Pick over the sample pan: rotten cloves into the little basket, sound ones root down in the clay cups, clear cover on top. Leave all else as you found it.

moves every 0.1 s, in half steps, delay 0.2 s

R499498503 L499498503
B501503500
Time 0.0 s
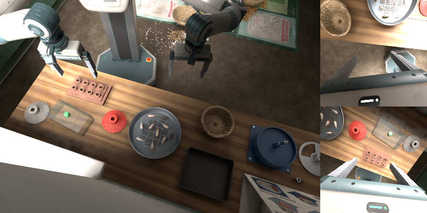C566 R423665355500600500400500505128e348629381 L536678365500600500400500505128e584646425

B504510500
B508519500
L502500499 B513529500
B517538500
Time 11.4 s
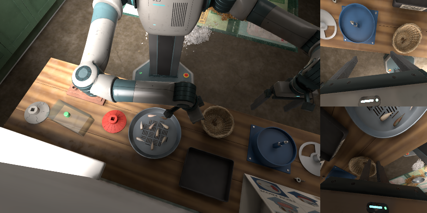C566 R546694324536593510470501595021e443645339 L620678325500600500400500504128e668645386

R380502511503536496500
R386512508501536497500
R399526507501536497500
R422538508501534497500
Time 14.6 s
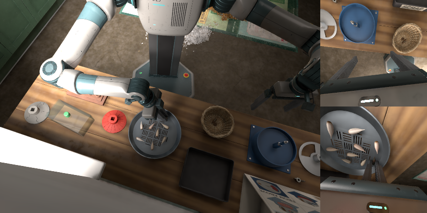C566 R514712326541591492518500598012e405659354 L620678325500600500400500504128e668645386

R499470503500514500497
R507444501501524502497
R521422497501528502497e529450470
R550414491502532504497
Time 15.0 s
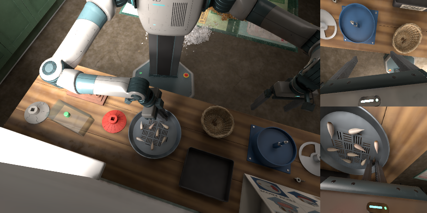C566 R514710326541591491521500598012e405659354 L620678325500600500400500504128e668645386

R583424484502532504497
R611446478502534504497
R627470474500534504497
R632486471499534503497
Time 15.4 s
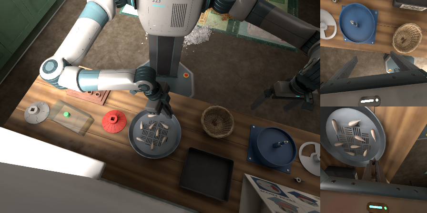C566 R520698324537592486537499593012e413650348 L620678325500600500400500504128e668646385

R632494471499532503497
R631494472501532502497
R632494474501534502497
R633500473501534502497
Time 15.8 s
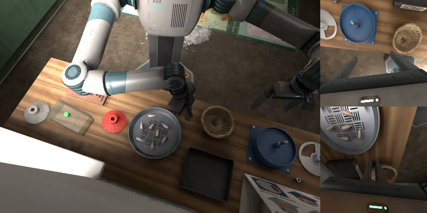C566 R542695320532593480554500584012e437647340 L620678325500600500400500504128e668646385

R633512473500534500497
R616534475500534500500
R591560482498534501500
R560574488498532501500
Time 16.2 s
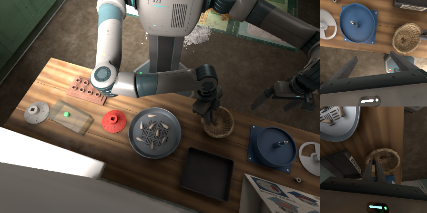C566 R564695315526594476569499572012e462645338 L620678325500600500400500504128e668646385

R532572492500532500500
R511560496500528500500
R502542499500522500500
R498526501501514502500
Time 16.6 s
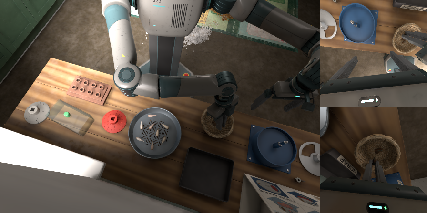C566 R577705313520594472581500558012e478649340 L620678325500600500400500504128e668646385

hold
hold
hold
hold
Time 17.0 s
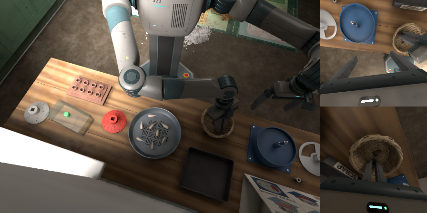C566 R577711312517594471587500550012e481652341 L620678325500600500400500504128e668646385

R498498501499500498514
R499498503499500498509
hold
hold
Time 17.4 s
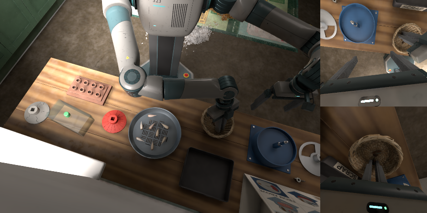C566 R577711312517594471587500550025e481652341 L620678325500600500400500504128e668646385

R498486501504506503500
R498468501510518506500
R496442500518528508500
R487418500524534510500
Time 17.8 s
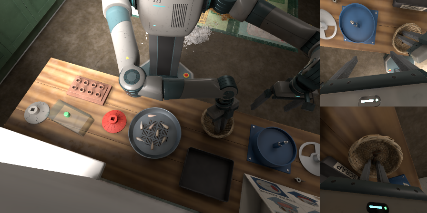C566 R577711312517594471587500549021e481652341 L620678325500600500400500504128e668646385

R461414496528538510500
R424428487528540510500
R391454480529542507500
R368478476530540504500e423484480
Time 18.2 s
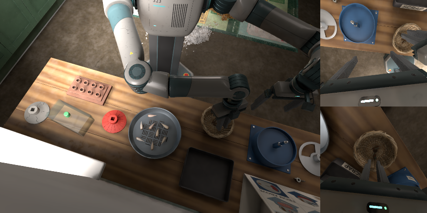C566 R575700312508598480594500533021e487645342 L621678325500600500400500504128e668646385

R359492475530540504500e410484481
R358496473531540503500e405490486
R359498475530542502500e409496488
R359498475531542499500e404490491
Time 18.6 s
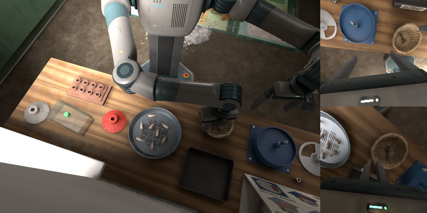C566 R557695308502600495599499511021e476641339 L620678325500600500400500504128e668646385

R357500476530540497500e398496497
R354504475529540495500e397502499
R364512476530540493500e409522504
R387526480530542493500e425532509
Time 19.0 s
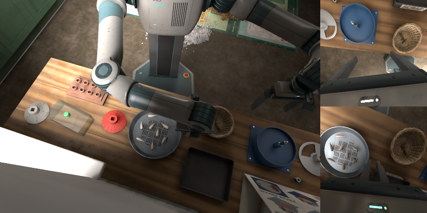C566 R534695303502599512599499487021e459640337 L620678325500600500400500504128e668645386

R418536488529540491500
R450546496526538490500
R474538498522532490500
R489528501515524494500
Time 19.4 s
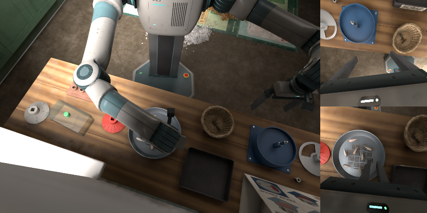C566 R515698299511595528593499464021e445644338 L620678325500600500400500504128e668645386

R495516503509516495500
R497508504
hold
hold
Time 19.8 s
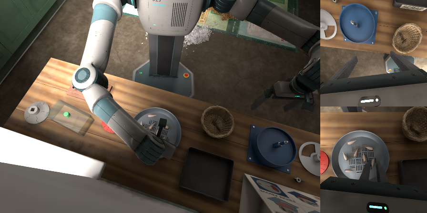C566 R512704298520591535587500450021e442649339 L620678325500600500400500504128e668645386

hold
R497510504
R497522504
R498532505
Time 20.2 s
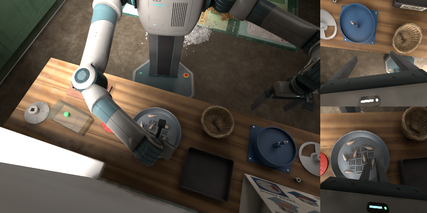C566 R511705298521591535586500449021e441650339 L620678325500600500400500504128e668645386

R497534504
R497528504
R497520504
hold
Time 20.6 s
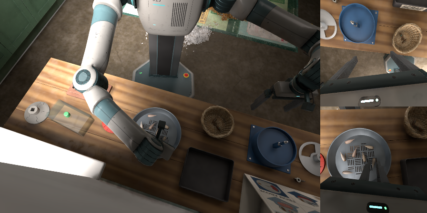C566 R511710299521591535586500449021e441652340 L620678325500600500400500504128e668645386

hold
hold
hold
R499498503500500500488
hold
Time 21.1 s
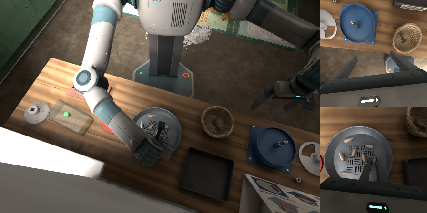C566 R511712299521591535586500449021e441653340 L620678325500600500400500504128e668645386

hold
hold
R496488502496494502500
R496470502489482506497
R496448505483472507504
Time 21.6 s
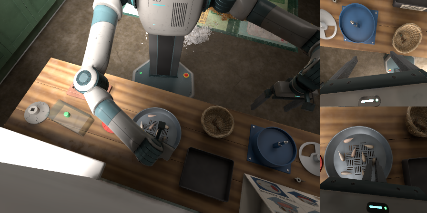C566 R511712299521591535586500449011e441653340 L620678325500600500400500504128e668645386

R495432507478464510500
R485428515475460509500
R470430523474458510500e467436498
R455444534474456507500e442438507 Le497506495
